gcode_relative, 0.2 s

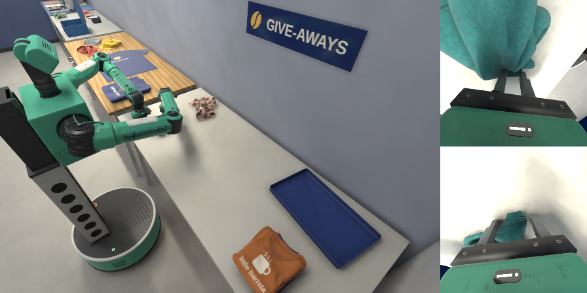R 606 85 19, 0 -1 -100, 59 -81 1, 72. L 440 155 18, 0 0 -100, -99 -13 0, 28. Base. Camera 84 -1107 950, 46 57 -69, 78 -63 0

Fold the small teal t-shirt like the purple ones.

T1 G91 G1 X-0.4 Y0.7 Z-4.4
T2 G91 G1 X0.1 Y-0.4 Z-4.1 A0.0 B0.0 C0.0 S28.2
